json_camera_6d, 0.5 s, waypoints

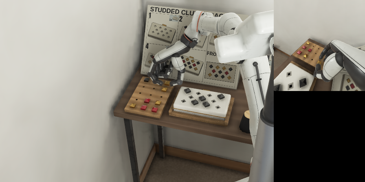R 121 -21 1544, 3 93 36, -96 -8 27, 12, tips 25 43 155, 25 91 157, 9 61 105, -14 57 94, -31 56 84. Camera 1026, -9 -76 -65
{"arm": {"position": [0.121, -0.021, 1.544], "rotation": [-0.282, 0.350, -0.893, -0.959, -0.076, 0.273], "gripper": 0.012, "thumb": [0.025, 0.043, 0.155], "index": [0.025, 0.091, 0.157], "middle": [0.009, 0.061, 0.105], "ring": [-0.014, 0.057, 0.094], "little": [-0.031, 0.056, 0.084]}}

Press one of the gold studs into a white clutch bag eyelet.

{"arm": {"position": [0.113, -0.004, 1.566], "rotation": [-0.283, 0.350, -0.893, -0.959, -0.077, 0.273], "gripper": 0.012, "thumb": [0.025, 0.042, 0.155], "index": [0.025, 0.091, 0.157], "middle": [0.009, 0.062, 0.105], "ring": [-0.014, 0.057, 0.093], "little": [-0.030, 0.056, 0.084]}}
